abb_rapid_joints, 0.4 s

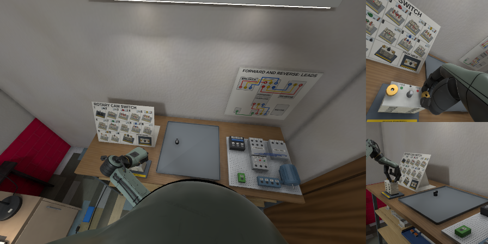R joints -61 4 100 -37 -96 75, 399 337 110, 0 1 -100, 94 -34 0, 12, tips 20 42 148, 31 73 150, 7 72 149, -13 52 68. Torso joints 843. Base. Camera 104 16 952, 60 13 -79, 21 -98 0
MoveAbsJ [-61.4,4.3,100.1,-36.8,-96.0,74.8], vmax, fine, tool0;
g_MoveTo 11.8;
Set_thumb [19.8,41.5,147.9];
Set_index [30.8,72.7,149.8];
Set_middle [7.5,72.1,149.4];
Set_ring [-13.3,51.8,67.9];
Set_torso [843.0];
Set_base [0.0,0.0,0.0];

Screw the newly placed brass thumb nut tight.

MoveAbsJ [-62.1,8.7,94.8,-37.9,-103.9,85.9], vmax, fine, tool0;
g_MoveTo 0.3;
Set_thumb [22.1,54.3,144.3];
Set_index [29.3,65.8,147.7];
Set_middle [8.1,64.7,146.8];
Set_ring [-13.3,51.9,67.9];
